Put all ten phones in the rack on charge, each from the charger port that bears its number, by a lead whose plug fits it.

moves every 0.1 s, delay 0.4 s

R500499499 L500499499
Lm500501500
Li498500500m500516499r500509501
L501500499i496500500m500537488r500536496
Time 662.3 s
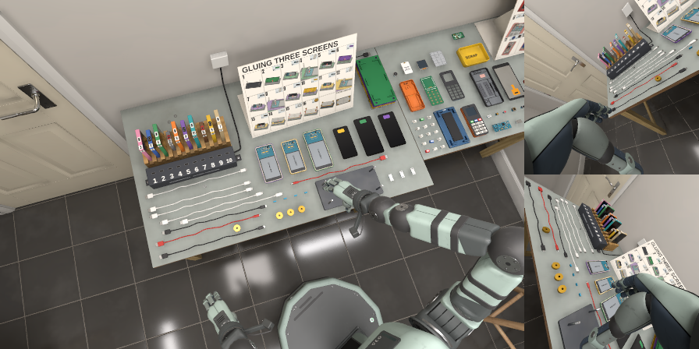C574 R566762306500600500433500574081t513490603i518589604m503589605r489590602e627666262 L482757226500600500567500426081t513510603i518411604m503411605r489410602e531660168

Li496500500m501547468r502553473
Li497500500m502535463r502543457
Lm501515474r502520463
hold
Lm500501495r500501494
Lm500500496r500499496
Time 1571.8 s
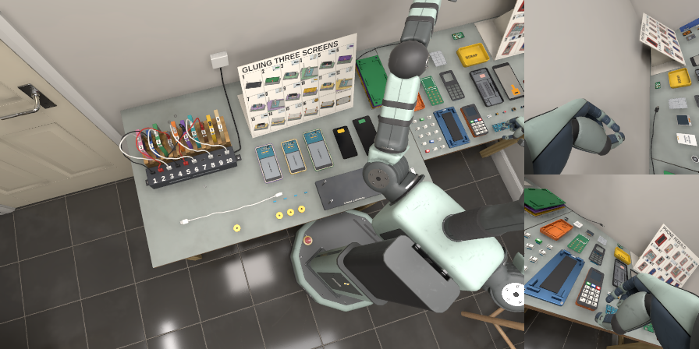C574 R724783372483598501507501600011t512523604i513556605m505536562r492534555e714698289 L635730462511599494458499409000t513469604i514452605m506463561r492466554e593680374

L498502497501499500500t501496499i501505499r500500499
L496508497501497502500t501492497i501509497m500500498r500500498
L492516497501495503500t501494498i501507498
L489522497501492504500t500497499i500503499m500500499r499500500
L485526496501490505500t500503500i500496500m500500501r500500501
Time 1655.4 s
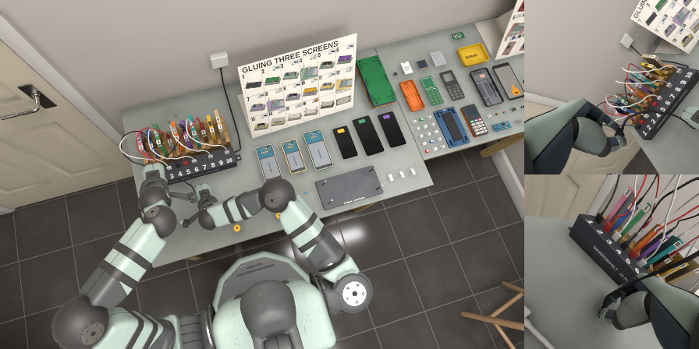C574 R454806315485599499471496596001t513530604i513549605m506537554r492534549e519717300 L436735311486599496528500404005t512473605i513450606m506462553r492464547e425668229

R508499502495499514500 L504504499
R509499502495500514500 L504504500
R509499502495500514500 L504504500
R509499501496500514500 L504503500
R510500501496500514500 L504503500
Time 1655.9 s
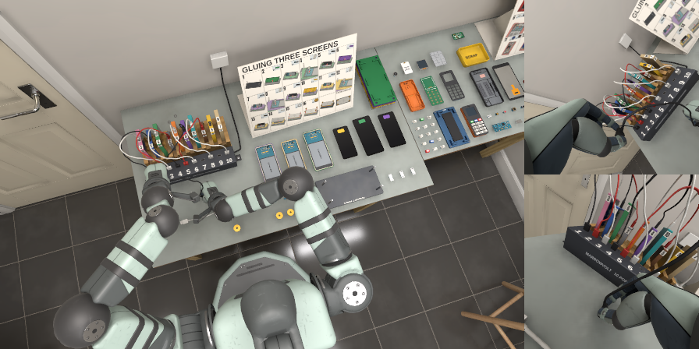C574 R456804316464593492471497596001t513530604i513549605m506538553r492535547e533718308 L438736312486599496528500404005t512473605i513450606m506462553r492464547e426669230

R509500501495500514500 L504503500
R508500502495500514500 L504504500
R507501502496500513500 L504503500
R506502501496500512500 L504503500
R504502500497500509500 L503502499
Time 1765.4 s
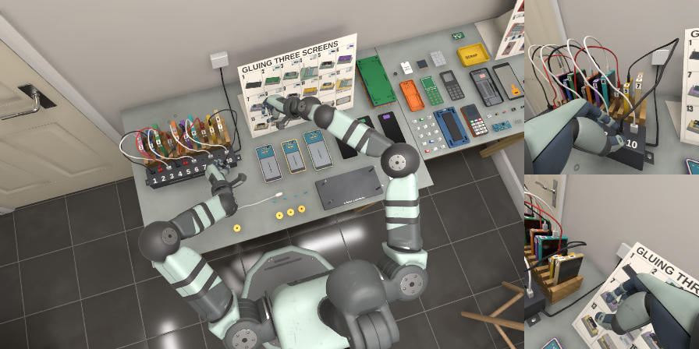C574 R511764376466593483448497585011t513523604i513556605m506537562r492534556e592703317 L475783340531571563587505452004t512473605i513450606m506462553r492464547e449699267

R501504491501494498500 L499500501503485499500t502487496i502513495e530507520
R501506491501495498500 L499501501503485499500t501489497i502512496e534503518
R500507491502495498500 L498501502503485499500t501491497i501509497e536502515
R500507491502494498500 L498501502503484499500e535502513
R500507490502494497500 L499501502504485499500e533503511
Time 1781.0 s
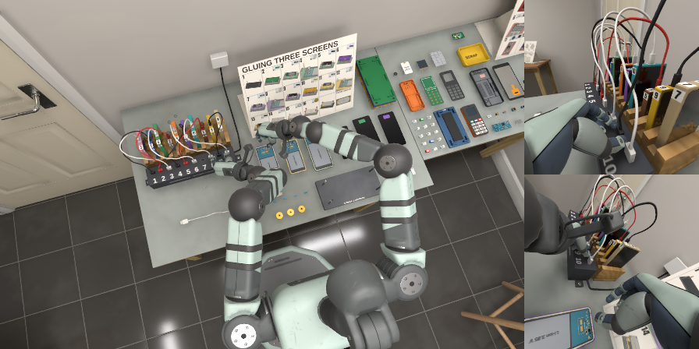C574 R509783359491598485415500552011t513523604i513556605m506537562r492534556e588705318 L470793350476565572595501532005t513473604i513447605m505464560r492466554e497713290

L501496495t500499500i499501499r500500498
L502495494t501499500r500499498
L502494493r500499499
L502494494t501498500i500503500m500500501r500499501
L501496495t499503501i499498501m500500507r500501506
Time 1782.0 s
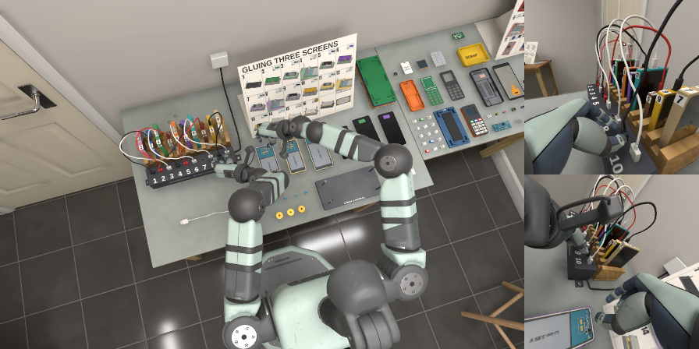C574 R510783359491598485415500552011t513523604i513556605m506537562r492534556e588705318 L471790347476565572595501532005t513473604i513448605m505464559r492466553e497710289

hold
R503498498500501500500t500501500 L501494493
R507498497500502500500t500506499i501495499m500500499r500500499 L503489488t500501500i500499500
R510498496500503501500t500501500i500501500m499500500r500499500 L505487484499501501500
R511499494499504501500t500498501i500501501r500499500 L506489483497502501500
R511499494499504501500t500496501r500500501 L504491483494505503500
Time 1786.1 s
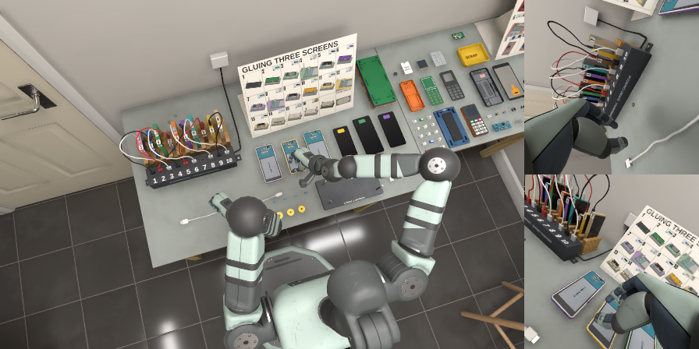C574 R535787340470595489463499593012t513522605i513556606m505537562r492534555e614699314 L470792304454588492547516413009t512476605i513445605m505463562r492466556e497691281

R502501495500503500500 L501504494494506504500
R502501496500503500500 L501503495495504503500
hold
hold
hold
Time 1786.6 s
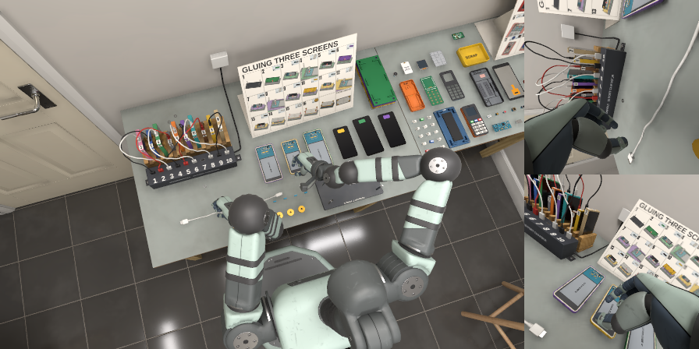C574 R537788337467594490469500595012t513522605i513556606m505537562r492534555e615700314 L470795301445582485533505406009t512476605i513445605m505463562r492466556e499693282

B500504500
B502516500
B504533500
L495501498500500499500 B506546500
B506552501
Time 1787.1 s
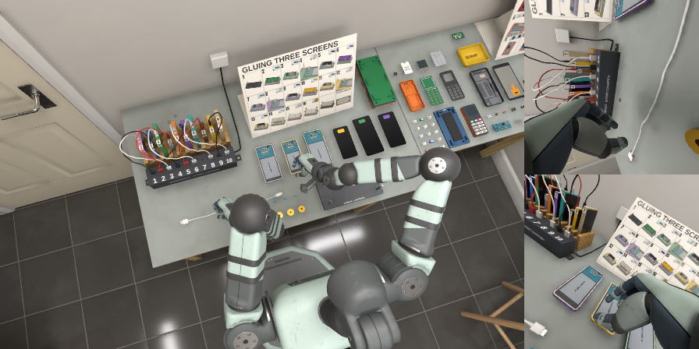C574 R537788336467594491471500596012t513522605i513556606m505537562r492534555e614699314 L471795300443581484531503405009t512476605i513445605m505463562r492466556e499693282

B505549501
B504539500
B503523500
hold
hold
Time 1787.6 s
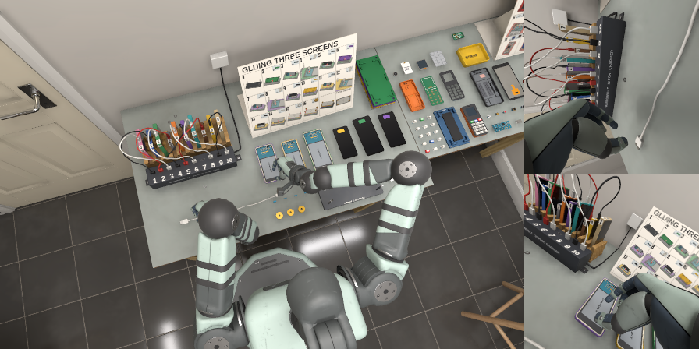C574 R514788332468594490471500596012t513522605i513556606m505537562r492534555e591699310 L447796296444581484531502405009t512476605i513445605m505463562r492466556e477693278

hold
R499499498
hold
hold
hold
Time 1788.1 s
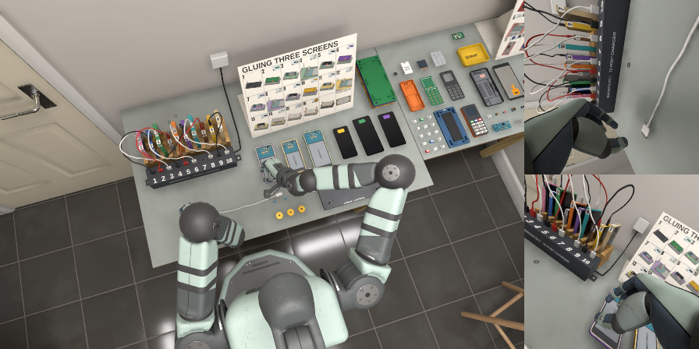C574 R510788332467594490471500596012t513522605i513556606m505537562r492534555e587700309 L443795295443581484531503405009t512476605i513445605m505463562r492466556e472693277

hold
L500503499
L499506498e492510506
L498510498e487516509
L497513498
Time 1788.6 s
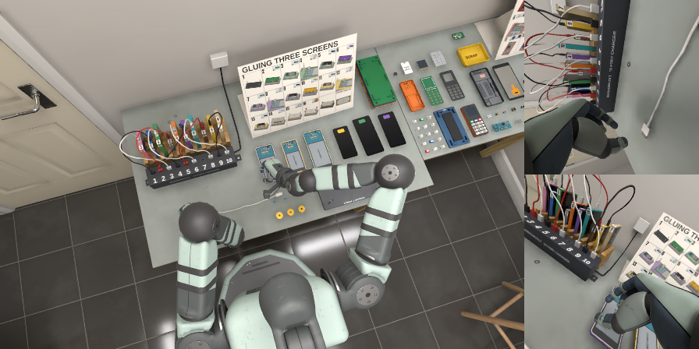C574 R509788331467594490471500596012t513522605i513556606m505537562r492534555e586699309 L443795295444581484531502405009t512476605i513445605m505463562r492466556e471693277

L497515498
L497515498
L498512498500499500500
L499508498
L499504498
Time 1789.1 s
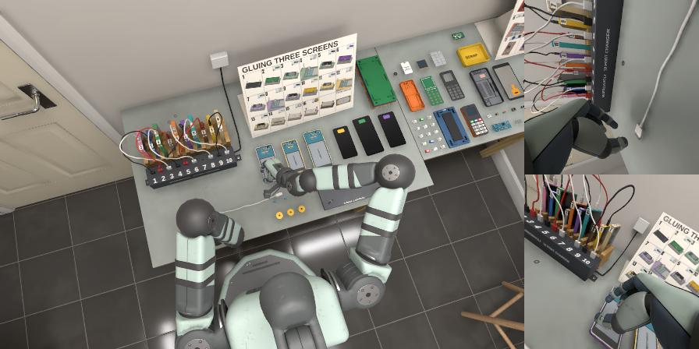C574 R509788332467594490471500596012t513522605i513556606m505537562r492534555e586699309 L442801295444581484531502405009t512476605i513445605m505463562r492466556e469700281

hold
L500500499
hold
hold
hold
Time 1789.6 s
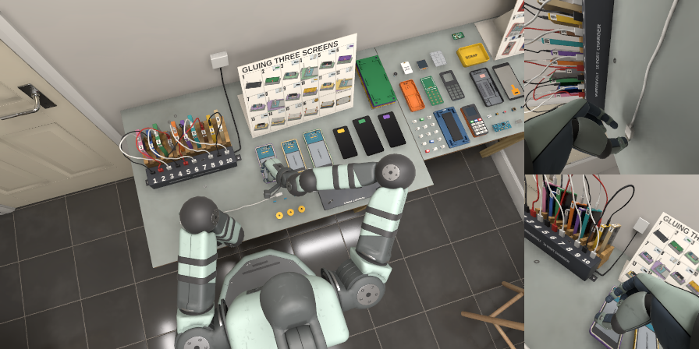C574 R510788332467594490471500596012t513522605i513556606m505537562r492534555e586699309 L441805294444581483532502405009t512476605i513445605m505463562r492466556e469704283

L500501499
L500503499
L500505500
L501505500
L501505499
L500505499
L499504499
hold
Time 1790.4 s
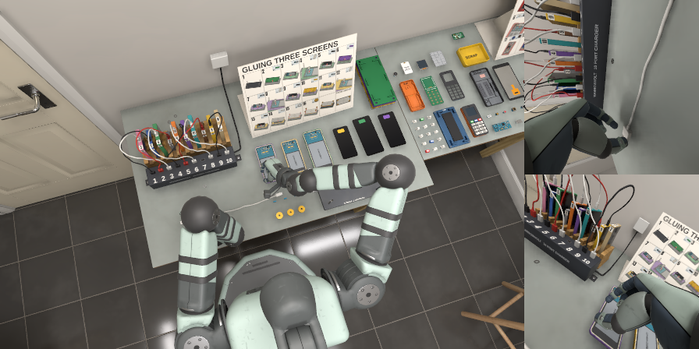C574 R510788332467594490471500596012t513522605i513556606m505537562r492534555e586699309 L442807295444581483532502405009t512476605i513445605m505463562r492466556e469705283

L500501499
L500502499
L500502499
hold
hold
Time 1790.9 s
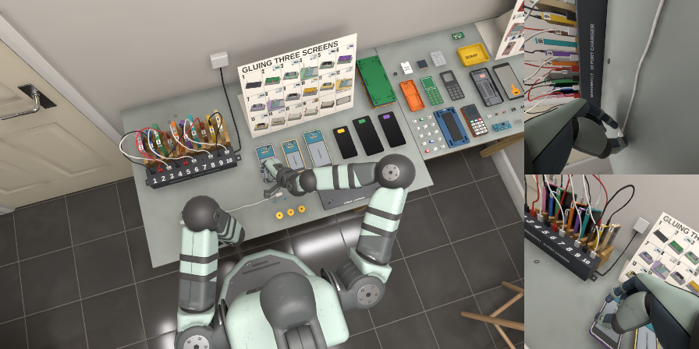C574 R509788332467594490471500596012t513522605i513556606m505537562r492534555e586699309 L442809295444581483532502405009t512476605i513445605m505463562r492466556e470708284

L500500499
hold
hold
L500501499
L499502499
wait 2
Lt501498500
Lt501495500i500504500
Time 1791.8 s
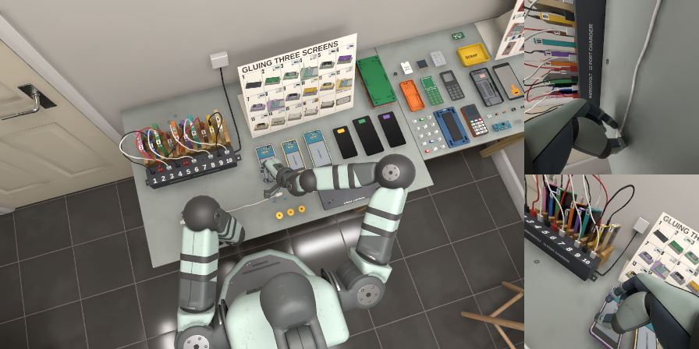C574 R510788332467594490471500596012t513522605i513556606m505537562r492534555e586699309 L442810295444581483532502405009t512476605i513445605m505463562r492466556e470709284

Lt501494500i500505500
Lt501494500
Lt502497499i501502499
Lt502492498i501507498m500500499r500500499
Lt503486496i502512496m500500497r500500497
Lt503484495i502515495
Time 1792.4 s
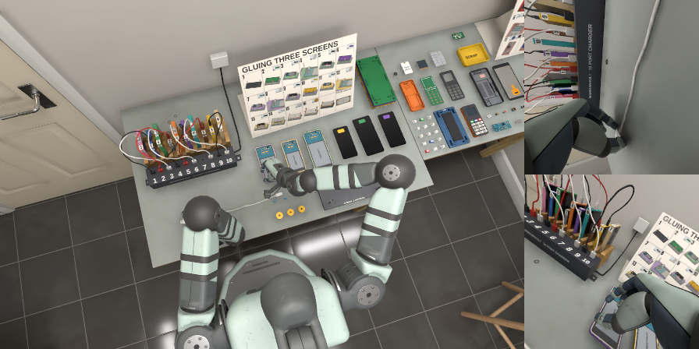C574 R510788331467594490471500596012t513522605i513556606m505537562r492534555e586699309 L442810295444581483532502405006t511474605i513447606m505463562r492466556e470709284

L500501498m500500497
Lm500500497r500500498
Lr500500498
hold
Lm500500497r500500498
L500502499500500500500
hold
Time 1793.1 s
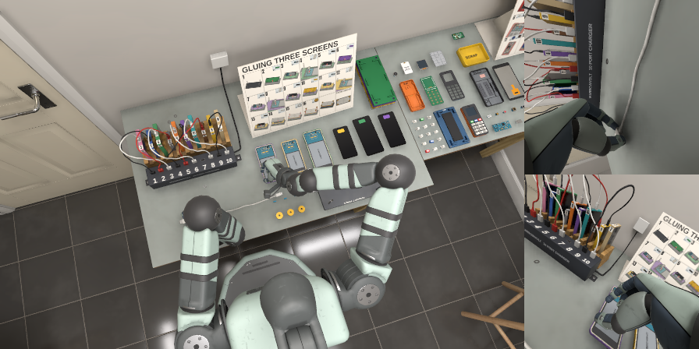C574 R510788332467594490471500596012t513522605i513556606m505537562r492534555e586699309 L442810295444581483532502405003t511472605i513448605m505463557r492466551e470709284

L500500499t503484495i503515495m500500498r500499498
L500497499t504479492i504520492
L500493499t504479491i504521491m500499498
L501487499r500499499
L501480499501500499500t504487495i500515494
L502474500501500497500t503490497i501510497r500499499
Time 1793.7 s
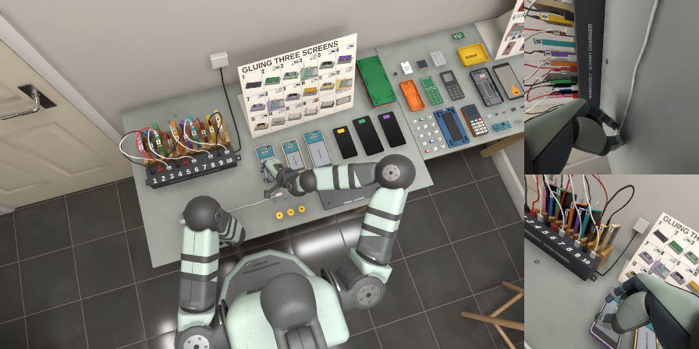C574 R510788331467594491471500596012t513522605i513556606m505537562r492534555e586699309 L442810295443581483532503405003t511472605i514448605m506463554r492466549e470709284

L502471502501501495500
L503471504501501495500
L503471505502500494500
L504470507502500494500
L503470508501500494500
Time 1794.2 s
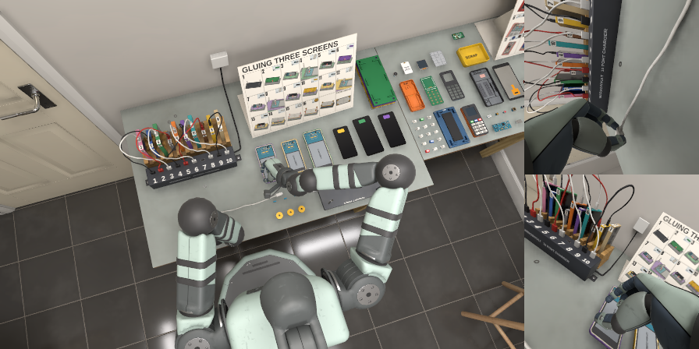C574 R510788332467594490471500596012t513522605i513556606m505537562r492534555e586699309 L443800295446582484532502405004t512472604i513449605m506462553r492464547e469700281

L503471510501501495500
L504471511502501494500e477479476
L505471510502500494500
L505471509501500494500
L506472508501500494500
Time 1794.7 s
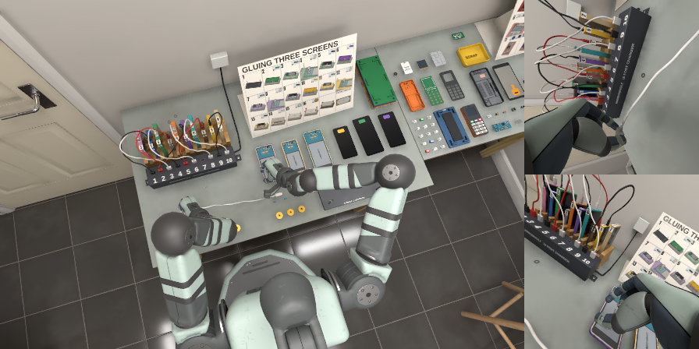C574 R509788332467594490471500596012t513522605i513556606m505537562r492534555e586699309 L445784300455588487531502405004t512472604i513448605m506462552r492464547e457680267

L507472508502501494500
L507472509502501494500
L506472510502500494500
L506472511502500494500
L507473511501500494500
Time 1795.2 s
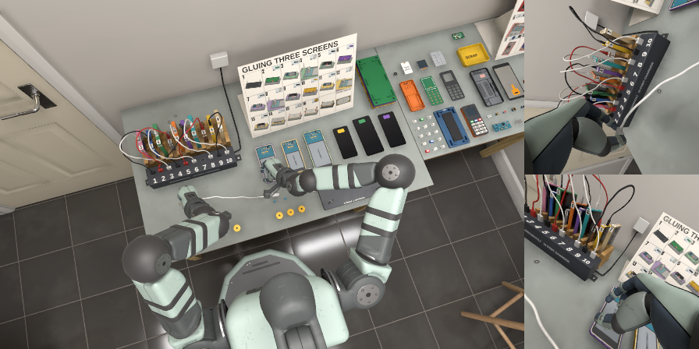C574 R509788332467594490471500596012t513522605i513556606m505537562r492534555e586699309 L448771305464593489531501405004t512472604i513448605m506462552r492464547e450673257

L508472510501501493500e489497487
L508471509502501494500
L507472509502500495500t501490497
L509471509502500495500
L509473508501500495500
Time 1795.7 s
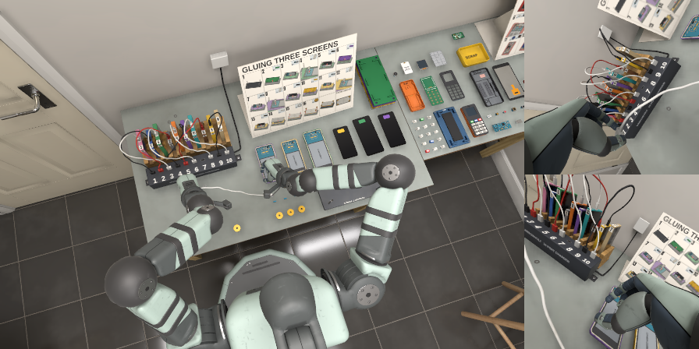C574 R509788332467594490471500596012t513522605i513556606m505537562r492534555e586699309 L452755312475597493529500404004t512472604i513448605m506462552r492464547e444668245

L509475507501501495500
L507480506501501496500
L505485504
L503491502501500499500
hold
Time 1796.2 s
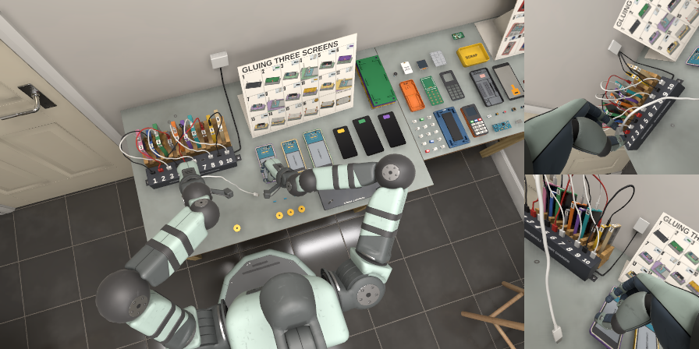C574 R509788331467594490471500596012t513522605i513556606m505537562r492534555e586699309 L457742317484599495529500404004t512472604i513448605m506462552r492464547e443666239

hold
hold
hold
hold
Lt500490497i502511496
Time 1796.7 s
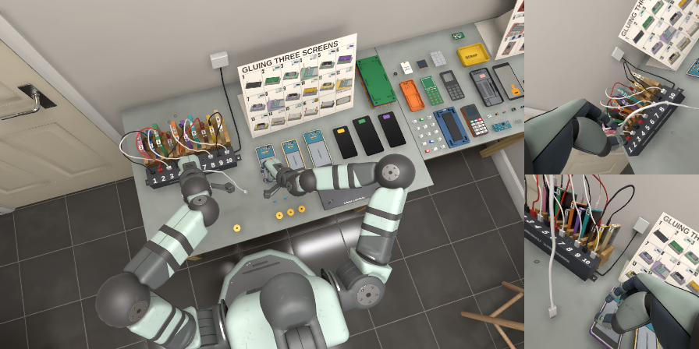C574 R509788332467594490471500596012t513522605i513556606m505537562r492534555e586699309 L458737318486599497528501404004t512472604i513448605m506462552r492464547e444665238

hold
hold
hold
hold
R500502495500502500500
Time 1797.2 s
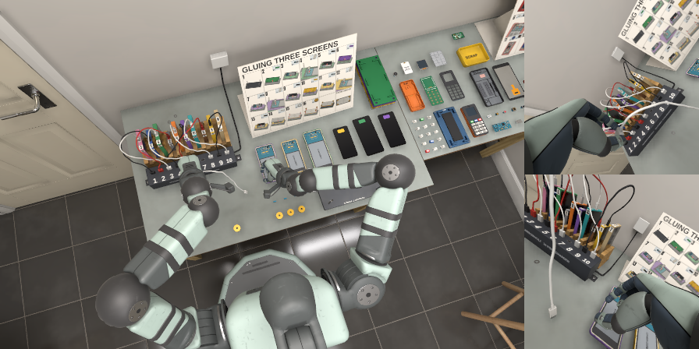C574 R509788331467594490471500596012t513522605i513556606m505537562r492534555e586699309 L458737318486599497528501404004t512472604i513449605m506462552r492464547e444665238

R499506492500504499500
R498510487501506498500
R497513484501507498500
R494514484501509497500
R492514485500510497500
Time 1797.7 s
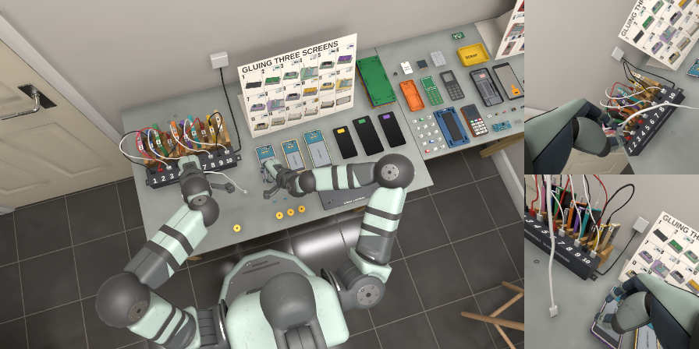C574 R509789331467594491473500596012t513522605i513556606m505537562r492534555e586699309 L458737318486599497528501404004t511472604i513449605m506462552r492464547e444665238

R490514486501511497500
R490514488501511497500
R488513490501511497500
R488513492501511498500
R486512493501510498500
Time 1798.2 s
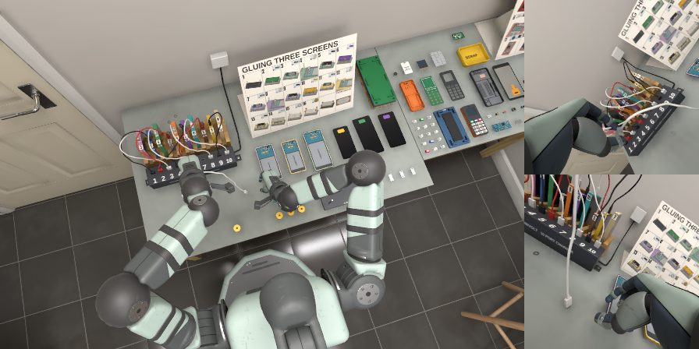C574 R506797323471596497489500599012t513522605i513556606m505537562r492534555e563699311 L458738318486599497528501404004t511472604i513449605m506462552r492464547e444665238

R485511495501508498500
R485509498
R485506500500502500500
R488503501
R491501500
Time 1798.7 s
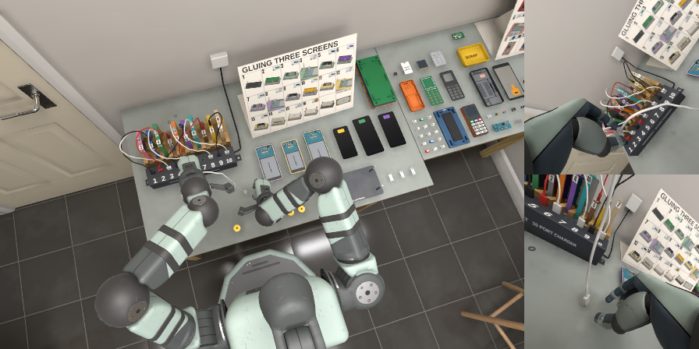C574 R499804320475597503507498600012t513522605i513556606m505537562r492534555e541704307 L458738318486599497528501404004t511472604i513449605m506462552r492464547e444665238

R495500500
hold
hold
Lt502490497
R501499499
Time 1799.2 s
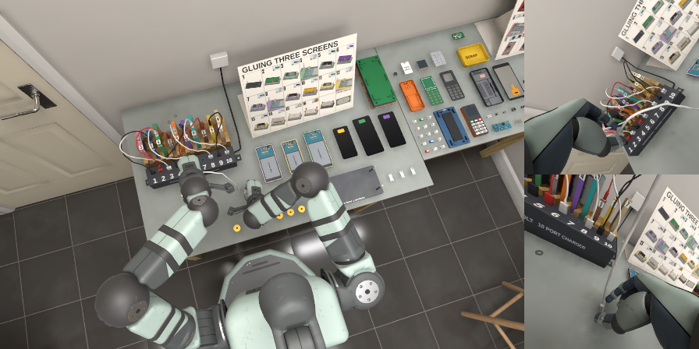C574 R494806320475597504508498600012t513522605i513556606m505537562r492534555e536707306 L458738318486599497528501404004t511472604i513449605m506462552r492464547e444665238

hold
hold
R500499499500500497500
R500499499500500495500
R499499499499500494500
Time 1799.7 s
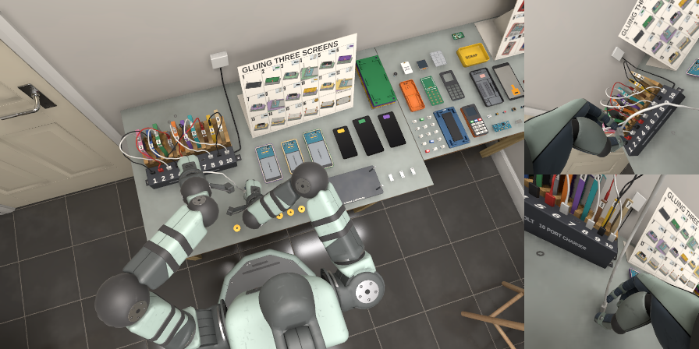C574 R493806320475597504508498600012t513522605i513556606m505537562r492534555e536707306 L458738318486599497528501404004t511473604i513449605m506462552r492464547e444665238

R499499500499500495500
R500499500500500496500
R500499499
hold
hold
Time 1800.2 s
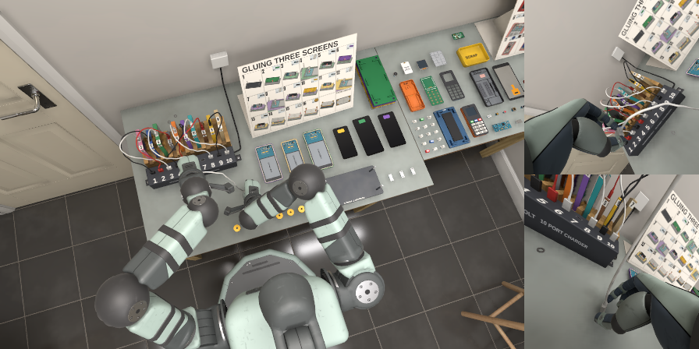C574 R493805320482598503508499600012t513522605i513556606m505537562r492534555e534707305 L458738318486599497528501404004t511473604i513449605m506462552r492464547e444665238

hold
hold
hold
R502500500
hold
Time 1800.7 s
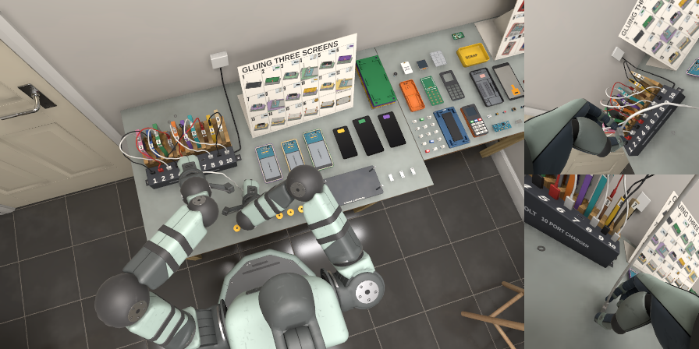C574 R493805320484599503508498600012t513522605i513556606m505537562r492534555e533707304 L458738318486599497528501404004t511473604i513449605m506462552r492464547e444665238

hold
R501500499
hold
Rt500503500i500497500 Lt503489497i501510497
Rt500506499i500495499m501500499
Rt500503500i500498500m501500500
Rt500504500i500496500
Rt500504500i500496500
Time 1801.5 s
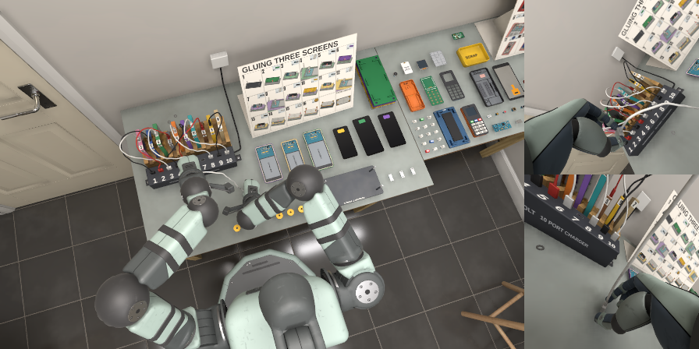C574 R493806320484599503508498600012t513522605i513556606m505537562r492534555e533707304 L458738318486599497528501404004t511473604i513449605m506462552r492464547e444665238

Rt500505500i501494500
Ri501497500
Rt500504498i501495498 Lt500490497
Rt500509497i501491497m500500497r500500497
Rt501509497i501491497
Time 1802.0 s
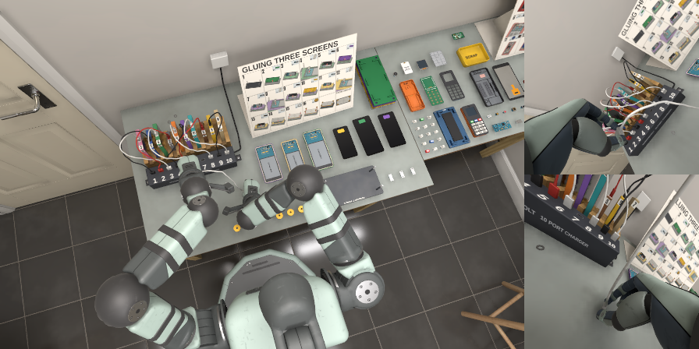C574 R493806320484599503508498600004t513528605i513551606m506537562r492534555e533707304 L458738318486599497528501404004t513472605i513449605m506462552r492464547e444665238

Rt501510497i501491497
Rm500500497r500500498
Rt501509497r500500498
Rm500500497r500500498
hold
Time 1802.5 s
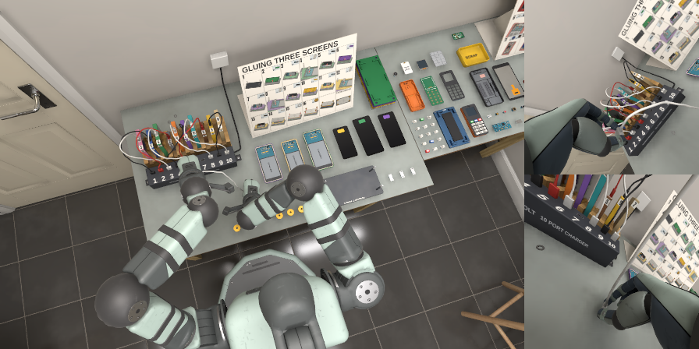C574 R493806320484599503508498600001t513529605i513549606m506537560r492534553e533707304 L458738318486599497528501404004t512472604i513449605m506462552r492464547e444665238

Rm500500497r500500498
hold
hold
R502494500500499501500m500501498r500501498 L501499498500499499500
R503487500500498502500 L500500498501498498500
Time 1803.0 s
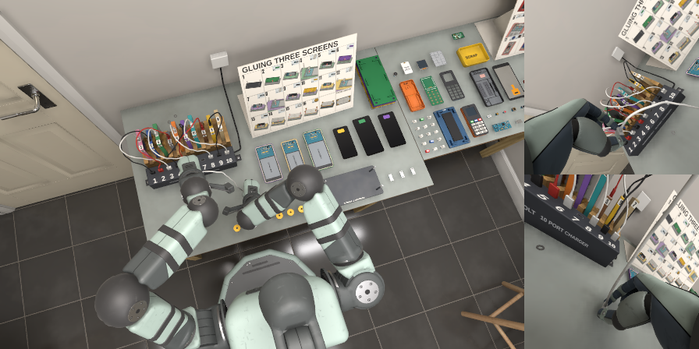C574 R493806320484599503508498600001t513529604i513549605m506537555r492534550e533707304 L458738318486599497528501404004t512472604i513449605m506462552r492464547e444665238

R504480502500497503500 L500500499502497497500
R505476503500496503500e525484505 L499499499503496497500
R506474505499495504500r500501499 L499499500503496496500
R507474507499495504500 L499500501503495496500
R507473510499495504500 L499502502504495495500
R507474512499494504500 L499504503504494495500
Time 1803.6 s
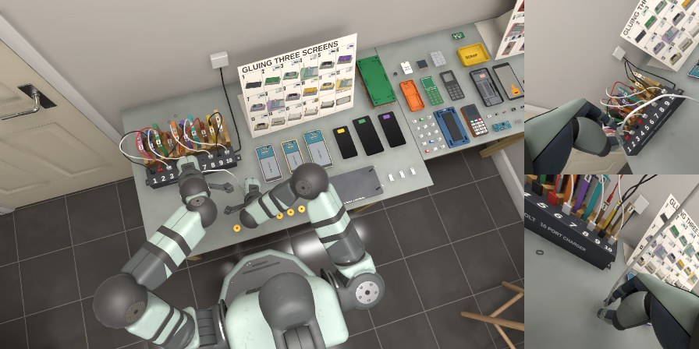C574 R494801321482598502506499600002t513529604i513549605m506538553r492535547e537703304 L458738318489599498531501405004t512472604i513449605m506462552r492464547e443665238

R506475517499494505500 L499506503504494494500
R506476521499494505500 L500507504504494494500
R505477525500494505500 L500508505505494495500
R503478526500494505500 L499509505505494495500
R500479526499495505500 L499510505505494494500
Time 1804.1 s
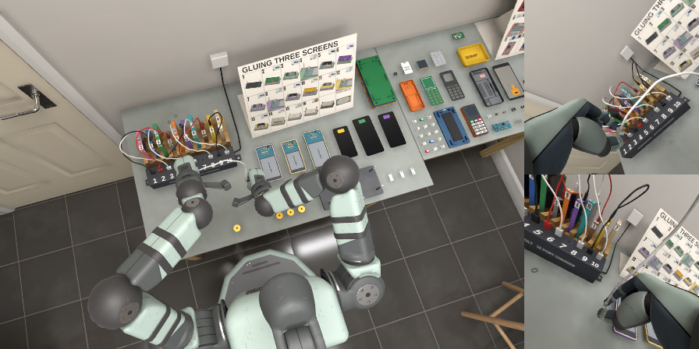C574 R497787326474597499495500600002t513529604i513549605m506538553r492536547e558693307 L457739320498600504541504409004t512472604i513449605m506462552r492464547e439667238

R498479525499495504500 L499510505504494494500
R495480524500495504500 L500511505505493494500
R494481524500495504500 L502511505506493493500
R494482525500495504500 L504513505506492492500
R493482527500495504500 L505514506506492492500
